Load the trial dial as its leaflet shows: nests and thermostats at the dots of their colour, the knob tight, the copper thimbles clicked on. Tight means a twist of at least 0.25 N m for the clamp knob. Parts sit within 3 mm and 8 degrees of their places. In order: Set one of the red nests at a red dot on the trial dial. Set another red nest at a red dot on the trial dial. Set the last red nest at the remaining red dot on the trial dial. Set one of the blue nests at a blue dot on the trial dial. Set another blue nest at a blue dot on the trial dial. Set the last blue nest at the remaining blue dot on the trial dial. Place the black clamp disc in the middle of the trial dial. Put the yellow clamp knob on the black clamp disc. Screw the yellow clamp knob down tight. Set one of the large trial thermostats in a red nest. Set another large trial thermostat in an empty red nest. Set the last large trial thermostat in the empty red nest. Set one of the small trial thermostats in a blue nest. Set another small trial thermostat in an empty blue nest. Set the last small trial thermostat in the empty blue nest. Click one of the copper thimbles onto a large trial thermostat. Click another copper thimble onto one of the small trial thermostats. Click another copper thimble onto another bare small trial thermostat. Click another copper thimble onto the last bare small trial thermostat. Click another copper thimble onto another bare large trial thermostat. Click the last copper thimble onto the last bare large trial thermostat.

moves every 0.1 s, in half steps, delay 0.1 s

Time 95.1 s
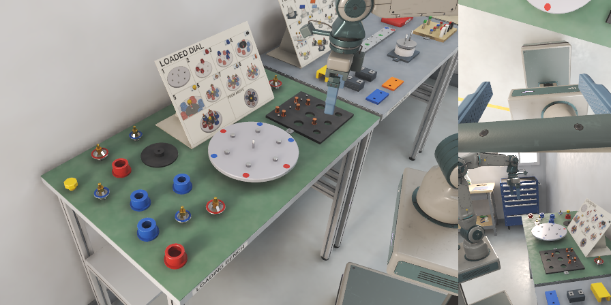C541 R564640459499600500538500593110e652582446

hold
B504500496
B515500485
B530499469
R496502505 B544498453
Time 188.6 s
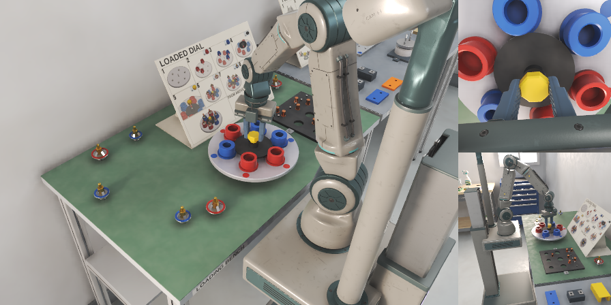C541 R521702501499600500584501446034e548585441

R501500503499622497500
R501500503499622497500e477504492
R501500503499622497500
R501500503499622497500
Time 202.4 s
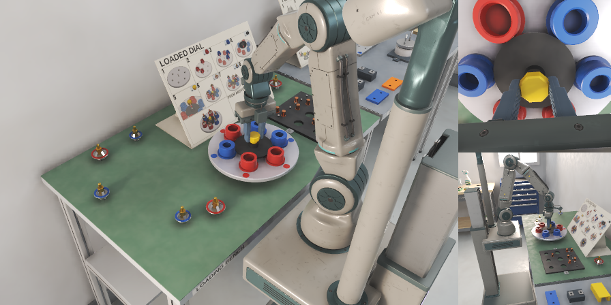C541 R521703501499600500598501520034e549586441

R498500504501622498500e480502491
R498500504499622497500
R499500502499620497500
R499500502500622496500
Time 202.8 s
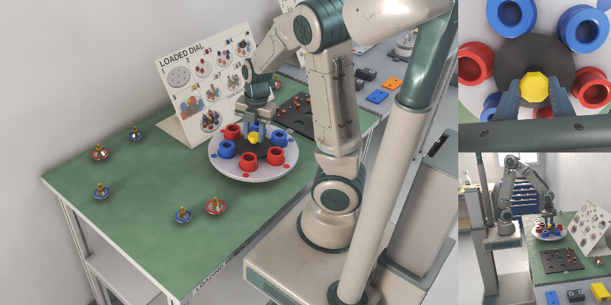C541 R521703501499600500580501440034e546586440

R499500502500622496500
R499500502499622497500
R499500502499622497500
R501500503499622497500
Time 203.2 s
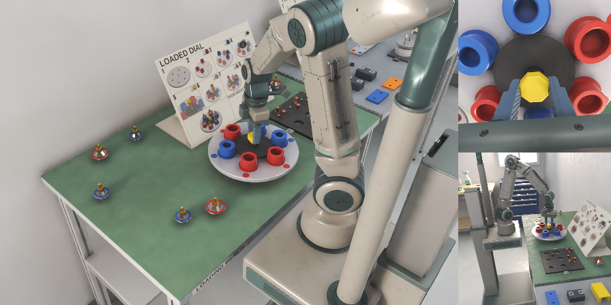C541 R521703501499600501508501400034e543586438

R501500503499622497500
R499500502499622497500
R499500502498622499500
R499500502498614499500e433522473
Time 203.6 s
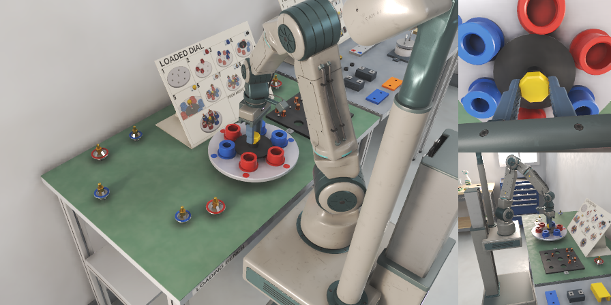C541 R521703502499600501431500428034e537588435

R499500502498574499500
R499498502498530499500
hold
R499498502498502499500
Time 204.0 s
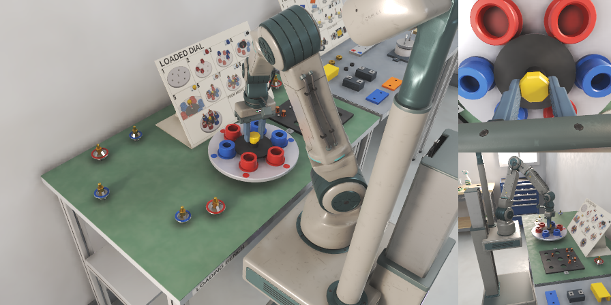C541 R521703502500600501407500463034e530590432

hold
R499498502498502499512
hold
hold
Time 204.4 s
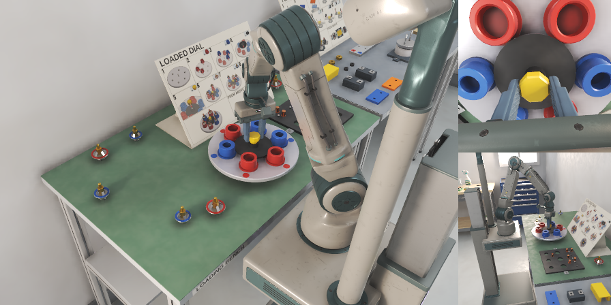C541 R521703502500600500407500464046e530590432

hold
R501500498500492500500
R501502498500452500500
R501502498500410500500
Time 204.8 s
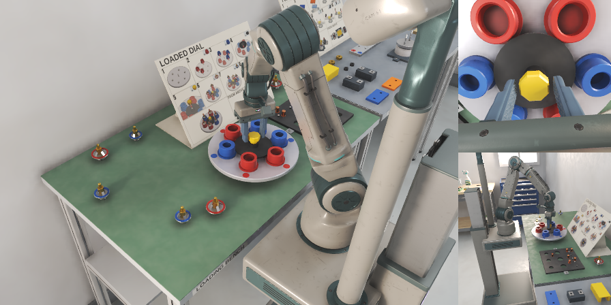C541 R521703502500600500412500453046e531590433

R502500501499386502500
R499498502499380502500
R499498502500380500500
R500500500500380500500
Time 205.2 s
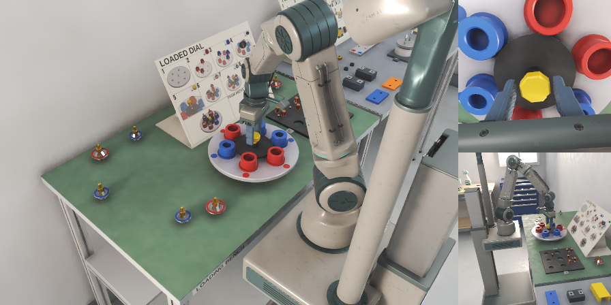C541 R521703502500600500475500403046e540587437

R500500500499382502500
R500500500497382501500
R500500500500380500500
R500500500500380500500
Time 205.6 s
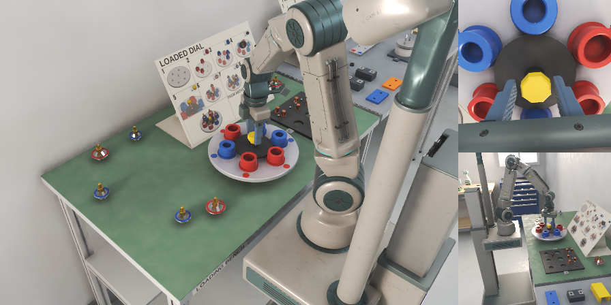C541 R521703502500600500556500417046e544586439

R501500498499382502500
R500500500497382501500
R500500500500380500500
R500500500500380500500
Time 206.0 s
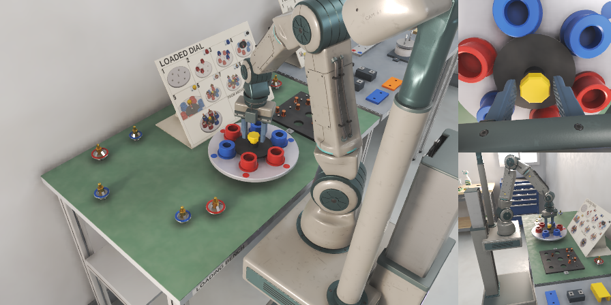C541 R521703502500600500599500486046e547586441

R500500500500380500500
R500500500499380502500
R500500500499380502500
R500500500500382500500
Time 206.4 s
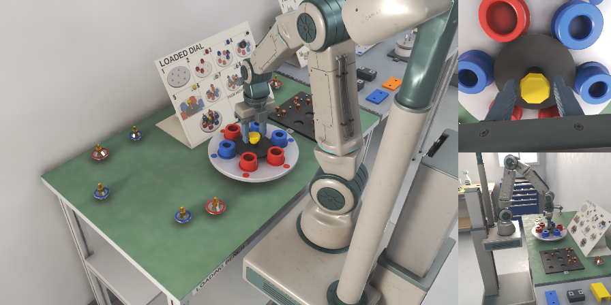C541 R521703502499600500576500565046e549585442

R500500500500380500500
R500500500500380500500
R500500500500380500500
R500500500500380500500
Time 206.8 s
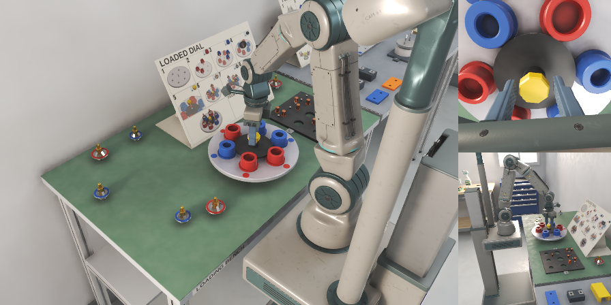C541 R521703502500600500502500600046e551585443

R500498500497380501500
R500498500497382501500
R500500500500382500500
R500502500500388500500
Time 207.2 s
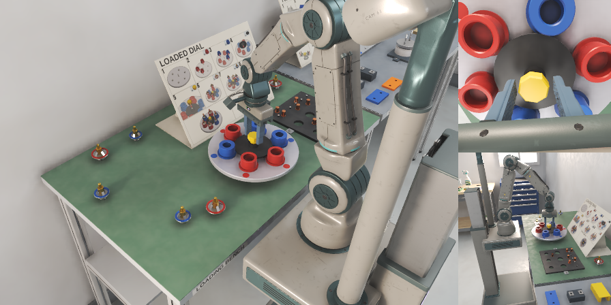C541 R521703502500600500426500568046e552585444

R500500500500426500500
hold
hold
hold
